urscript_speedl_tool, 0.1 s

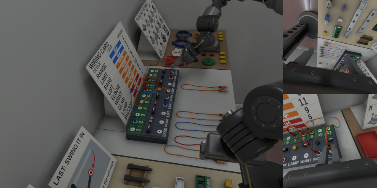R 124 654 1043, -71 69 16, 22 0 98, 11. L 172 494 340, 10 91 41, -97 0 23, 100. Base. Camera 739, -5 63 78, 100 8 0

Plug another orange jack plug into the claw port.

speedl(in_tool([-0.020, -0.007, 0.019, 0.00, 0.00, 0.00]), a=5) # right
rq_move(255) # right
speedl(in_tool([0.000, 0.000, 0.000, 0.00, 0.00, 0.00]), a=5) # left
rq_move(23) # left
set_base([0.000, 0.000, 0.00])
